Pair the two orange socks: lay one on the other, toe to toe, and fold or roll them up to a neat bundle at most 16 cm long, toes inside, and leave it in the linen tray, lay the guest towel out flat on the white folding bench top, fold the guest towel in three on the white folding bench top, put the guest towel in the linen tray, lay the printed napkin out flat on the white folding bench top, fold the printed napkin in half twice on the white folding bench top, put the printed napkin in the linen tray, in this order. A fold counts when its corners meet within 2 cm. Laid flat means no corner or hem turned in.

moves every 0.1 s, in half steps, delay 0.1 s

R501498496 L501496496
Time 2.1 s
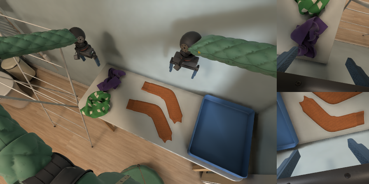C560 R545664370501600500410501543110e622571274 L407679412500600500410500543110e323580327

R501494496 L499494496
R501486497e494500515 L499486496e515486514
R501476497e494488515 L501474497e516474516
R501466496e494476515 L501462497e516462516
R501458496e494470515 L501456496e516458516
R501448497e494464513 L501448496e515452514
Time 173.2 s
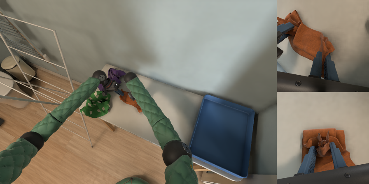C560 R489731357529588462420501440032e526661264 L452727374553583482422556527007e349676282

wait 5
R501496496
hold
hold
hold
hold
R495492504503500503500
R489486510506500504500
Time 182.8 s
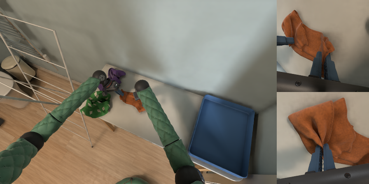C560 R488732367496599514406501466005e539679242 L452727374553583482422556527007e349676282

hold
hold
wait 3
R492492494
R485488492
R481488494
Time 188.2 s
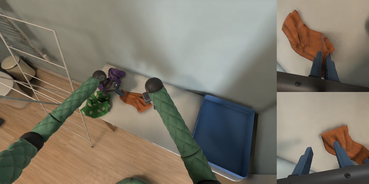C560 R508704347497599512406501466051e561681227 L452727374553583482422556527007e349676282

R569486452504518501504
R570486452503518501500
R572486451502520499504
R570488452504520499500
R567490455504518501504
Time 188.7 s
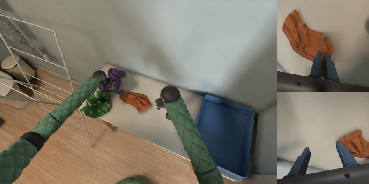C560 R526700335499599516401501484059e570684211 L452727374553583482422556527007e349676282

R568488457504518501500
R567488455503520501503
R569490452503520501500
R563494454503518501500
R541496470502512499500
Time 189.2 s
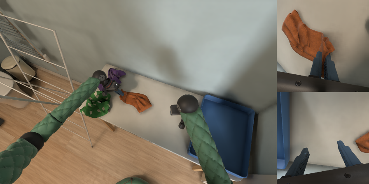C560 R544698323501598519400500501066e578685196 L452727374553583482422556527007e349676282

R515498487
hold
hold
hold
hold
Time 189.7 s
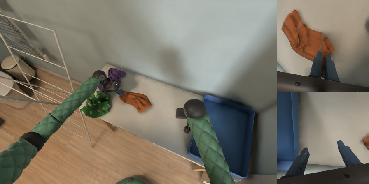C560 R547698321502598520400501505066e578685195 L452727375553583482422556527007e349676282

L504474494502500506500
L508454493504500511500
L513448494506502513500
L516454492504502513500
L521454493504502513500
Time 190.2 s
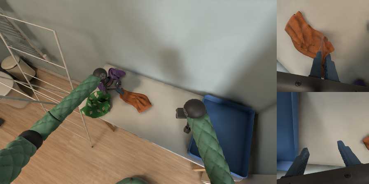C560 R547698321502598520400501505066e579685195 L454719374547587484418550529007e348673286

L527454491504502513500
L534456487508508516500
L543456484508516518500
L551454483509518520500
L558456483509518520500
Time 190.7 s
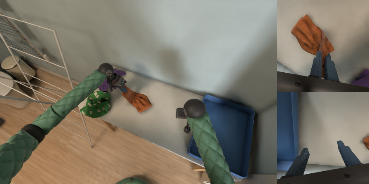C560 R547698321502598520400501505066e579685195 L463708371532594486414535538007e354670295

L559468481511518520500
L554478478511518520500
L548488474510518518500
L540496474509516516500
L537502471511516513500
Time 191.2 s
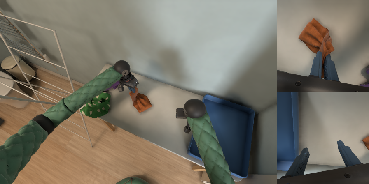C560 R547698321502598520400501505066e578685195 L477703366514599491417516554007e365668303

L534502470511516513500
L534504468511516513500
L532502469511514513500
L528504470511514513500
L528504470510514511500
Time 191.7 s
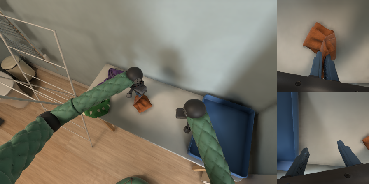C560 R547698321502598520400501505066e578685195 L486704359500600500425500566007e373667306

L524506471509512510500
R499498498 L520510472509510508500
L520514472507508508500
L521516474507506508500
L521520474508506506500
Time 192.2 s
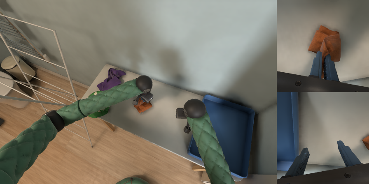C560 R547698321502598520400501505066e578685195 L492708352492599508432489573007e378669307

L517522475508506506500
L513524477506506506500
L512524479506506506500
L511524482506504506500
L511524484506502504500
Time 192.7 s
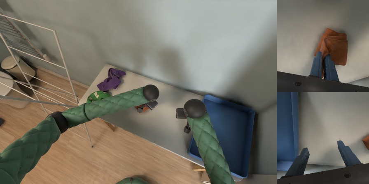C560 R547698321502598520400501505066e578685195 L496715346487598515437480575007e382671305

L511524484505502503500
L510522484503500503500
L508522485503500503500
L506522485
L503514491503500501500
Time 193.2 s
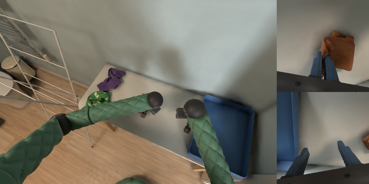C560 R547698321502598520400501505066e578685195 L499722342484597519438475575007e385673303

hold
hold
hold
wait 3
L497498499
hold
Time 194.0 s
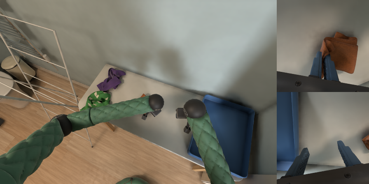C560 R547698321502598520400501505066e578685195 L499723342484597519438475574007e385673303

hold
hold
L499490503497500497500
L496484508491498492500
L493484511491496490500
L489486512491498490500
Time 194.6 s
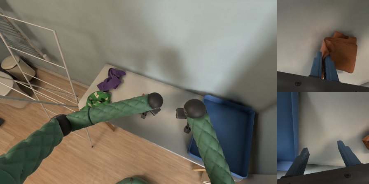C560 R547698321502598520400501505066e578685195 L499721343487598515436480575007e383673303

L489488512491498490500
L489492512489498491500
L489496512486496490500
L487496513485496486500
L486496515484496484500
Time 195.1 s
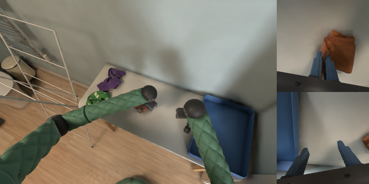C560 R547698321502598520400501505066e578685195 L496720347496600504433494574007e379673302

L483496518484496484500
L483496518484496484500
L485496518485494486500
L487498517487496487500
L486500515490496489500
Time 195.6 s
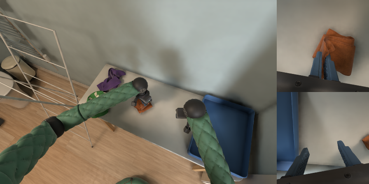C560 R547698321502598520400501505066e578685195 L492719352510599490431514571007e374673300

L486504515491496490500
L486506515491496490500
L487512513491496490500
L489514510491496490500
L492514507491498490500
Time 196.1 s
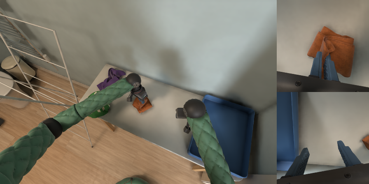C560 R547698321502598520400501505066e578685195 L488722357520596481430527566007e371674298

L494512506492498490500
L496512506499498496500
L495512504
L496512501504500505500
L496512499504500505500
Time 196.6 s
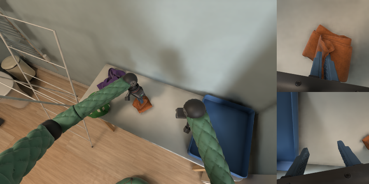C560 R547698321502598520400501505066e578685195 L486726359524595478430532564007e370675297

L497506499503500503500
L499500498503500501500
hold
hold
hold
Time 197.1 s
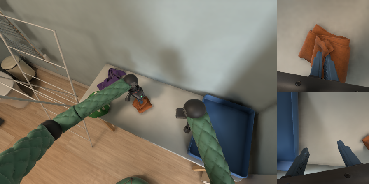C560 R547698321502598520400501505066e578685195 L486728359522596480430529565007e370675297

hold
L503496497
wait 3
L498500501503500503505
L496502501504500505507
L496500501504500505500
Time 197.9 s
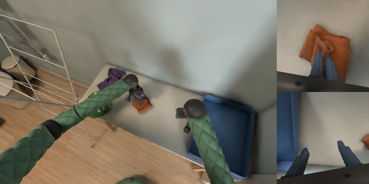C560 R547698321502598520400501505066e578685195 L486728359520596482429527565014e371674297

L496500501506500506506
L496500501506500506500
L498500501506500506507
L499500503506500506500
L499500504506500506506
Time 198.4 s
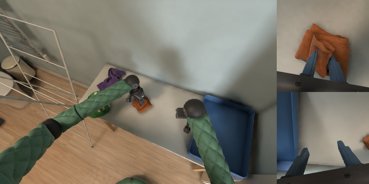C560 R547698321502598520400501505066e578685195 L485729360515598486428520567026e371674298

L497500503506500506500
L496500501506500506507
L496502501506500506500
L496502501504500505500
L498500501503500503500
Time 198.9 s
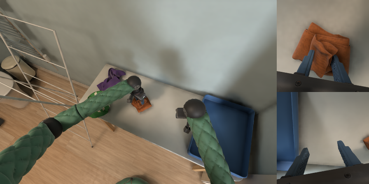C560 R547698321502598520400501505066e578685195 L484730361509599492427513567039e372673299

hold
hold
hold
L500486500
L499476503
L497468503
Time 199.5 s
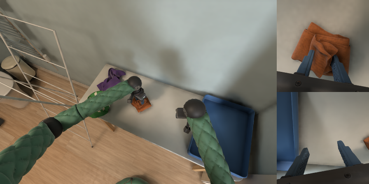C560 R547698321502598520400501505066e578685195 L484729362509599493427511568039e371672300

L496464501
L496458499e501486516
L493456498500500500520
L487454500
L482452502501500502540
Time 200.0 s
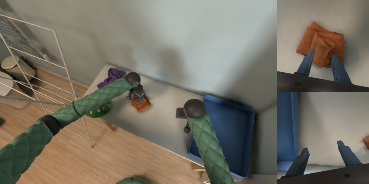C560 R547698321502598520400501505066e578685195 L483719363509599493427511567050e368669303

L471448507
L461444511501500502520
L456438512
L454434513
L470456506
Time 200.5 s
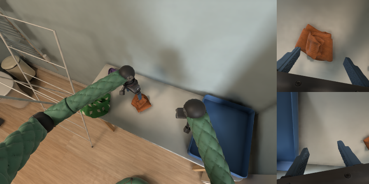C560 R547698321502598520400501505066e578685195 L473705366508599493427510567099e360663305

hold
L501496497501500502500
hold
hold
Le523522488
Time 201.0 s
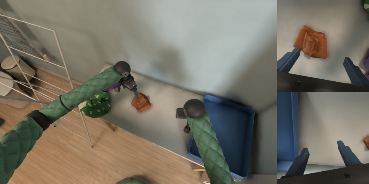C560 R547698321502598520400501505066e578685195 L471702366507600494427509568099e359662306

Le541546470
Le550556460
Le555554461
Le556550460
Le559548462
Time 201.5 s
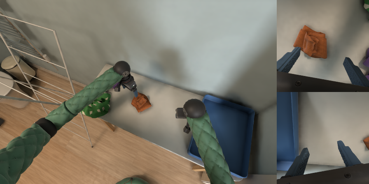C560 R547698321502598520400501505066e578685195 L470701366507600493427510568099e369675295

Le563546460
Le565544462
Le551528475
hold
hold
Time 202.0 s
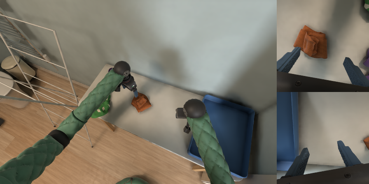C560 R547698321502598520400501505066e578685195 L471702366507600493427510567099e380684286

hold
R465498522498510501508 L475492519506494498492e468478523
R429498546498522501515 L447486538510488497485e432460535
R409500557496528501500 L430482550512486498500
R413504549496526501510 L435484546511486496493
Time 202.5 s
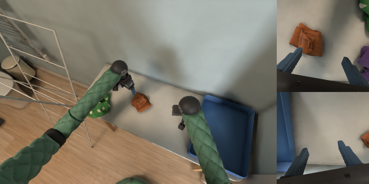C560 R538699327503598518401500515081e568688205 L464700372508600498423507564084e369679290

R420504545496526501500 L442482542513486496500
R426504539496526501507 L449480536514486498493
R429504540496528501500 L456480531512486498500
R430506542496528501507 L457482531512486498492
R430508542496526501500e429492559 L459486530512486498500
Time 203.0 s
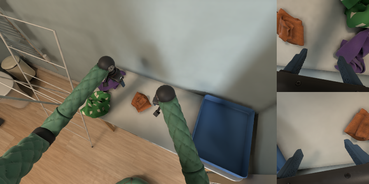C560 R517701340506599513408500539102e547689220 L449696383510599510416503554062e360677288

R429512540496526501508 L461488528514486498493
R435510538498526501500 L465488522512486498500
R440512534499526503500 L466488518512488498500
R442524534495524504500 L471486514510492499500
R438538537494522506500 L474486511506496498500
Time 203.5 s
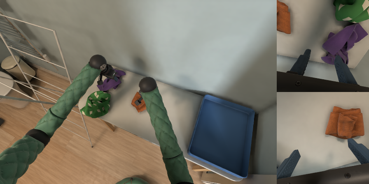C560 R499705351507600507420501560110e529687232 L439694390510597522410500544055e354676286

R437550538496520506500 L476486510504500499500
R439556533496518506500 L478486509504500499500
R447558524496518506500e450482533 L483488506506500498500
R463554514496518506500e480482528 L490490503
R482546504497512505500e507484523 L496492501
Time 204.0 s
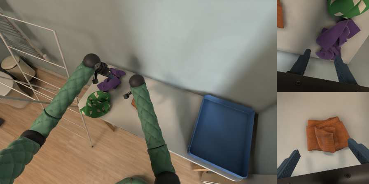C560 R483720360502600500433501574110e515684239 L433692393512596526410499543055e350675285

R499536498 L502494499502500499500
R505532496 L503496497
R503530497 L501496496
R501526496
R499524496
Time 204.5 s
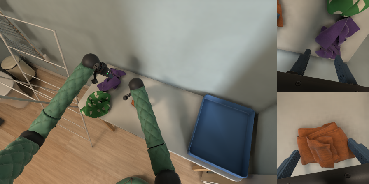C560 R483730361501600499435501576110e517684238 L433691393512596527410499543055e350675284

R499520496
R501518496
R501514497
R503512497
hold
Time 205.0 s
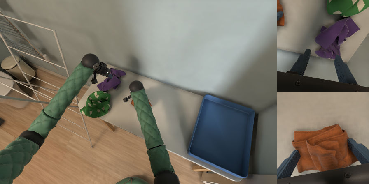C560 R482735361500600500435500576110e516685237 L433691393512595527410499543055e350675284

hold
hold
hold
R503504495499500498496
R503502495
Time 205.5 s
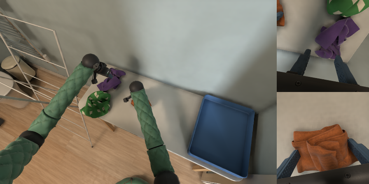C560 R482735361501600500435500576107e516685237 L433691393512596527410499543055e350675285

R503502495498500501496
hold
R503502495500500500496
hold
R503502495497500499496
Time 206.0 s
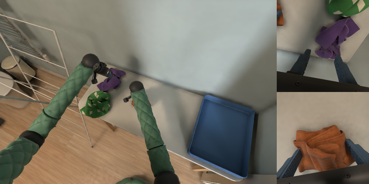C560 R482735360500600501435500576100e516685237 L433691393512595527410499543055e350675285

hold
R501502497
R501502497500500500496
hold
R503502495500500500496
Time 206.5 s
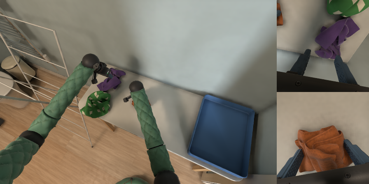C560 R482735361501600500435500576092e516685237 L433691393512596527410499543055e350675285

hold
R503502495498500501497
hold
hold
R501502496499500498496
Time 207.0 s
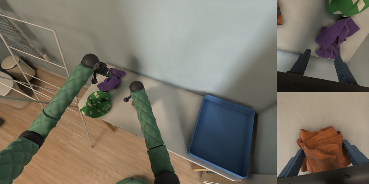C560 R482735361500600500435500576086e516685237 L433691393512595527410499543055e350675284

hold
R503502495500500500496
hold
hold
R501502496498502501496
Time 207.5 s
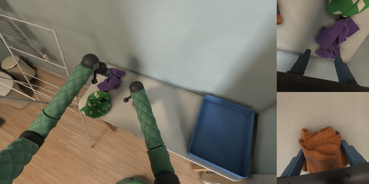C560 R482735360501600500435500576079e516685237 L433691393512595527410499543055e350675284

hold
R501502497500500500496
hold
R503502495497500499497
hold
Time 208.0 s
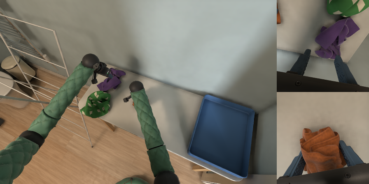C560 R482735361501600500435501576069e516685237 L433691393512595527410499543055e350675284

R501502496500500500500
R501502496500500500496
R503502495e503490516
R503502495500500500496
hold
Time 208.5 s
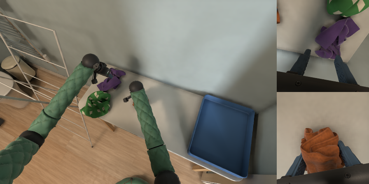C560 R482735360501600500435500576062e517685237 L433691393512595527410499543055e350675284

hold
R501502497498500501496
hold
R501502497500500500496
hold
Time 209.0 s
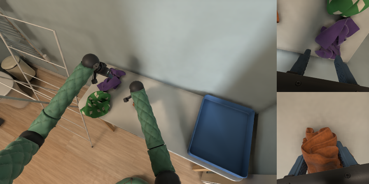C560 R482735361500600500435500576055e517684238 L433691393512596527410499543055e350675284

R501502496499500498497
hold
hold
R503502495498500501496
hold
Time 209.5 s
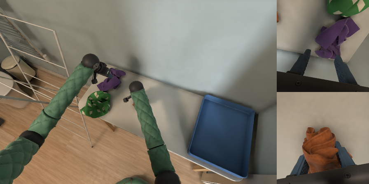C560 R482735360501600500435501576049e517684238 L433691393512595527410499543055e350675285

R501502496500500500496
hold
R501502496500500500497
hold
R501502497498500501496
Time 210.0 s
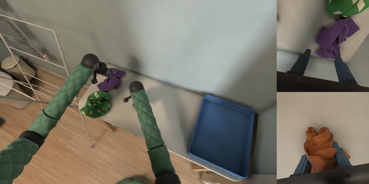C560 R482735360501600500435500576043e517685237 L433691393512595527410499543055e350675284

hold
R501502496500500500496
hold
R503502495500500500497
hold
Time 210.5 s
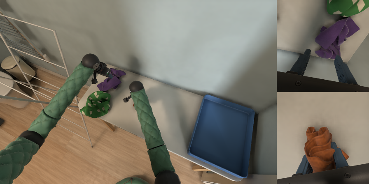C560 R482735360501600500435500576035e517685237 L433691393512595527410499543055e350675284

R501502497498500501496
hold
R501502496500500500496
hold
R503502495500500500496
